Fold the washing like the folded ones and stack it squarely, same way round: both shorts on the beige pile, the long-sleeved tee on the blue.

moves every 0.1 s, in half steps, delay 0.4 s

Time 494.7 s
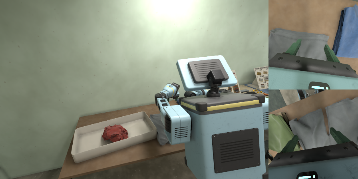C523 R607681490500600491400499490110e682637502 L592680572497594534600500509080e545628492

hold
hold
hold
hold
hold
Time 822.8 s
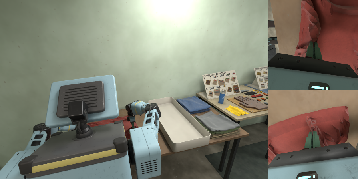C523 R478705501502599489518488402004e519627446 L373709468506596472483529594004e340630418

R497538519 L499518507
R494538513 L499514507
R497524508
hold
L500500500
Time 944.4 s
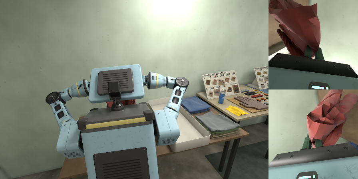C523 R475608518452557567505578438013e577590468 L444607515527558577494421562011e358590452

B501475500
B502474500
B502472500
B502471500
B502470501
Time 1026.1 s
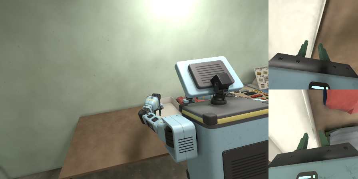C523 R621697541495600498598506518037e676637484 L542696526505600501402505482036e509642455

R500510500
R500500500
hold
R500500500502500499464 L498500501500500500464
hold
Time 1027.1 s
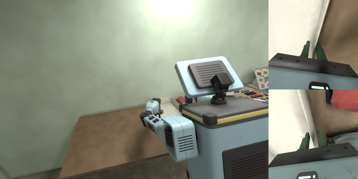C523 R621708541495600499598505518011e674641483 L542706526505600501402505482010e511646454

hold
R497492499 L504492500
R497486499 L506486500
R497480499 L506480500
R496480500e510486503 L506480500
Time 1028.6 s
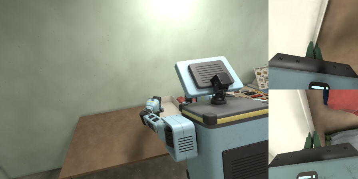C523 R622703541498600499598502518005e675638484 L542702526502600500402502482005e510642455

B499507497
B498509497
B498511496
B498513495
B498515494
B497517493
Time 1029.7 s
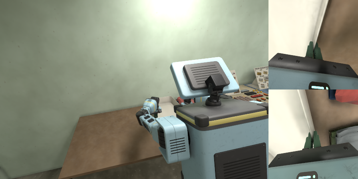C523 R616703537498600499599502515005e667638478 L536702524502600500401502485005e502642454

B496527489
B495529489
B495530489
B495532488
B495533487
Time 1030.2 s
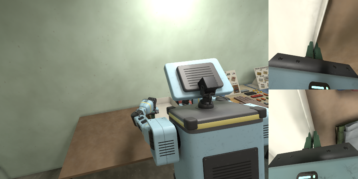C523 R609703532498600499599502512005e657638472 L528702522502600500401502488005e492642453

B495534487
B495535487
B494537486
B494538486
B494538485
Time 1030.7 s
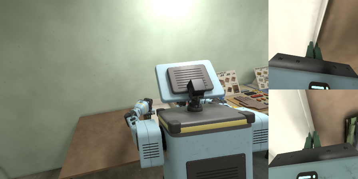C523 R599703526498600499600502507005e645638463 L518702520502600500400502493005e479642453

B494539485
B494540485
B494540485
B494540485
B494541484
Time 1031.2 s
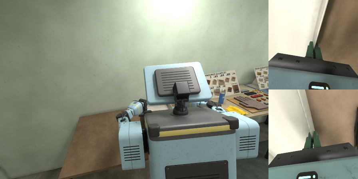C523 R587703519498600499600502502005e630638454 L506702518502600500400502498005e463642453

B493541484
B493541484
L504496499 B494541485
B494542484
B494542484
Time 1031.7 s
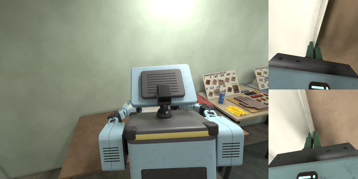C523 R574703513498600499600502496005e613638446 L493702516502600500400502504005e446642454

B494541484
B494540485
B493540485
B494539485
B494539485
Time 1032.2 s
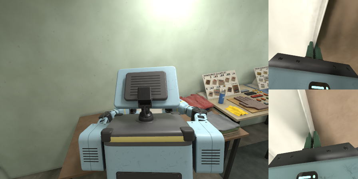C523 R561703507498600499600502490005e595638438 L479702515502600499400502510005e429642456

B494538486
B494537486
B495536486
B495535487
B495534487
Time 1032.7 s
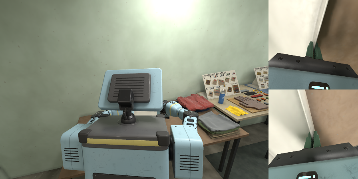C523 R547703503498600500599502485005e578638432 L467702515502600499401502515005e414642459

B495532488
B495531488
B495530489
B495529489
B495527490
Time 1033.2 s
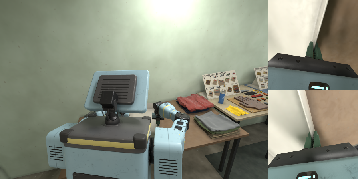C523 R536703499498600500598502480005e563638427 L456702516502600499402502520005e400642462

B496525490
B497523491
B497522492
B497520492
B497518493
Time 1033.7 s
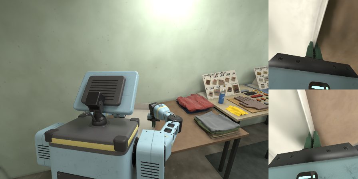C523 R526703497498600500597502476005e550638424 L447702517502600499403502524005e389642465

B497516494
B497514495
B498512495
B498511496
B499509497
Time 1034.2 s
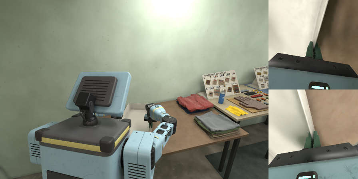C523 R519703496498600500596502473005e541638422 L441702518502600499404502527005e381642468

B499506498
B499504498
hold
hold
hold
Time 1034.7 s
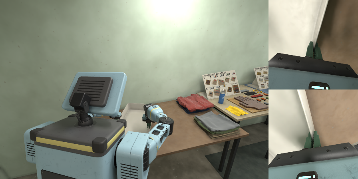C523 R515703495498600500596502472005e537638421 L437702518502600499404502528005e377642469

R497500497500502500500 L498500501500502500500
R483496485501508504500 L491498506499508496500
R467490472504514509500 L486494512498514490500
R459490467504518509500 L484492515498518490500
R457494468503518507500 L483494516497518493500
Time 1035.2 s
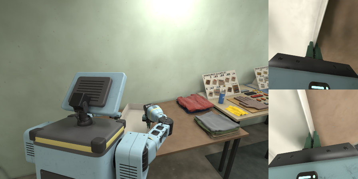C523 R515703495499600499596501472005e536638421 L437702518501600499404501528004e378642469

R455494469503518507500 L484496515498518494500
R455494469503518507500 L484496513498518494500
R455494469503518507500 L486494512498518494500
R455496469503518507500 L486494512498518494500
R456498470505518507500 L487496512498518494500
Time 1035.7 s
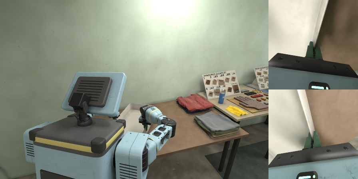C523 R506703487498600501590502456005e541639417 L433702522502600499410503543005e376641469

R454498471502518506500 L487498512496518495500
R454496471502518506500e503504497 L489498511496518495500
R454496471504518505500 L489496511496518495500
R452496472504518505500 L490496508496518495500
R451496474504518505500 L489496509496518495500
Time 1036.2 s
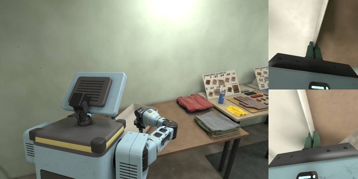C523 R494702478498600501581502441005e542642416 L428701526502600498419503559005e376641470

R451496474504518505500 L490496506496518495500
R450496473505518507500 L491496506496518495500
R450496473505518507500 L491496506497518497500
R451496474504518505500 L493496505497518497500
R450496477504518505500 L491498506494518496500
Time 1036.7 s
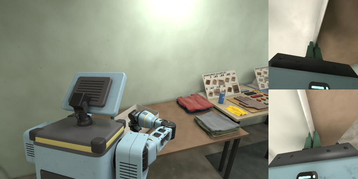C523 R482702471499600502569502428005e539643417 L425701529502600498431503572005e377640470

R448498478506518504500 L491498504493518494500
R448500478506518504500 L493496503493518494500
R448498478506518504500e478508511 L493494503494518496500
R449496480504518505500 L494494502495518498500
R447496480505518502500 L494496500495518498500
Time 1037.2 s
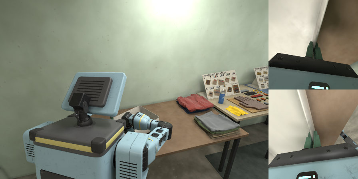C523 R468702464498600502555503417006e534646420 L423702532502600497445504583005e379639470

R445498481505518502500 L493496499496518495500
R445500481505518502500 L495496498497518497500
R445498481506518504500 L495496498495518498500
R450498483506516504500 L497496497495516498500
R468496491505510502500 L497496497495510498500
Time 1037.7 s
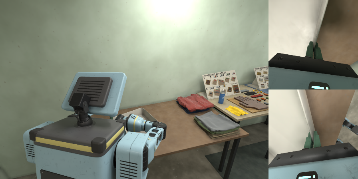C523 R454702458499600503540503408006e524649424 L422701533502600496460504592006e380638470

hold
hold
hold
R504502500 L500500496
R504506500 L502504495495498498500
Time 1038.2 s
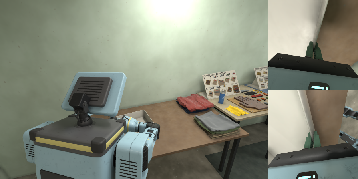C523 R444702455499600503528503404006e516651426 L421701533502600496471505596006e381638470

R506508500505498502500 L505508496
R507508501 L505506496
R504510500 L503506497
R502510499 L499508496
R500508500 L496508495
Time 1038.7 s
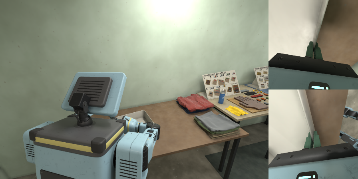C523 R445704455499600503529503404006e517652426 L422703533502600496471505596006e382639470

R502506499 L497506497
R502504499 L499502496
hold
hold
hold
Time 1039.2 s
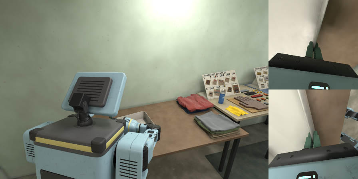C523 R445707455499600503529503404006e517653425 L422706533502600495471505595006e384640469

R500500500505500502529 L497500497497500499529
hold
hold
hold
hold
hold
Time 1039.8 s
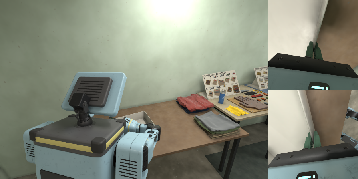C523 R445707455498600504529504404021e518654425 L422706533501600497471503596013e384640469

hold
hold
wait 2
R500498500
hold
R501498502
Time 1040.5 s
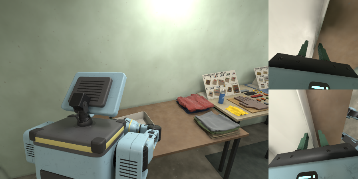C523 R446707455498600505529506405035e518654424 L422706533502600495471506595035e385640469

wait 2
R501462497 L500462500
R502424495500500500505 L500426500500500500505e470464512
R500406496 L499406503
R502416495500502500506 L499418496500498500500
R522440495498510501500 L491442482500494500500
R543466495498520501500 L480464467502488499500
R559478496499526503505 L471476454502484499506
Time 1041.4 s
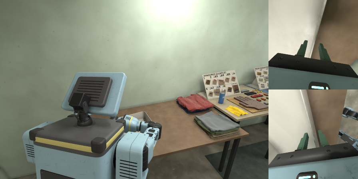C523 R446694455498600506529506405040e519648426 L422693533502600495471505595040e380634471

R567478495499530503500e559488474 L469472445502482499500
R572476497499532503505e564474472 L468472442502480499505
R571476499499532503500e564462472 L466476443501480497500
R568476498497532503505 L467478444501480497505
R568476497497532503500 L466476443502480499500e432494482
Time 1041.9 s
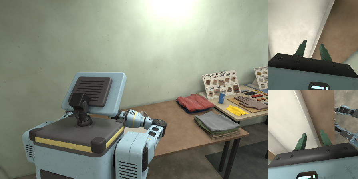C523 R457684453497600505511506401046e530644423 L416682524503600497460503592046e360633471

R568474498499532503505 L466474443502480499505
R568472498500532504500 L466472443501480497500
R568472498500532504505 L466474443501480497505
R568476498499532503500 L465474445502482499500
R568476497499532503504 L465474445502482499505
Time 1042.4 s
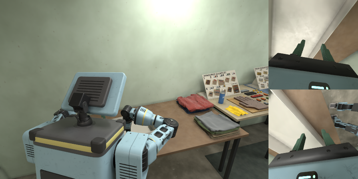C523 R476677453495600505481504402061e545637414 L407676508504600501444501583061e341632467

R569474496499532503500e540478456 L464474443504480499500
R569472496497532503505 L465476441503480497505
R568472498499532503500 L466478443501480497500
R568474498499532503505 L465476445502480499505e455482469
R569472496499532503500 L465476445502482499500
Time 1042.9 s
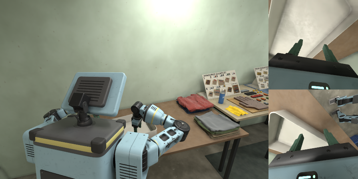C523 R494670452493600506452503412070e557634402 L398668493505600505430500571071e326631460

R554478495499524503500 L474480457502486499500
R527490498 L487492479
L497498497498498501500
hold
hold
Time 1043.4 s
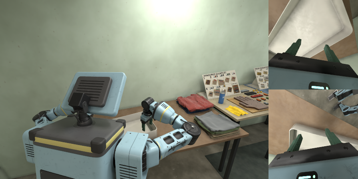C523 R512663451492599507430500429080e564629391 L389662479505599509419499559081e314627451

hold
hold
hold
L500500500
hold
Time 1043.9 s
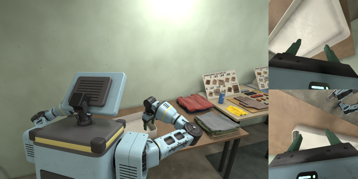C523 R513663451492599507429500429080e564629390 L388662478505600509418499558081e314627451

R499500498
hold
hold
hold
hold
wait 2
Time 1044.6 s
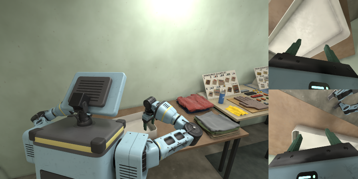C523 R512663450492599507429500429080e564629390 L388662478505600508419499558081e314627451

hold
hold
hold
hold
hold
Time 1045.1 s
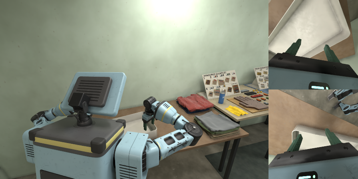C523 R513663450492599507429500429080e564629390 L388662478505600508419499558081e314627451

hold
hold
hold
hold
hold
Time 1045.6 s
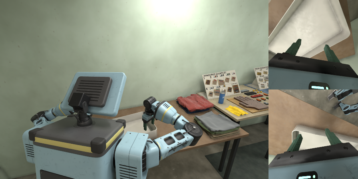C523 R513663450492599507429500429080e564629390 L388662478505600508419499558081e314627451

done
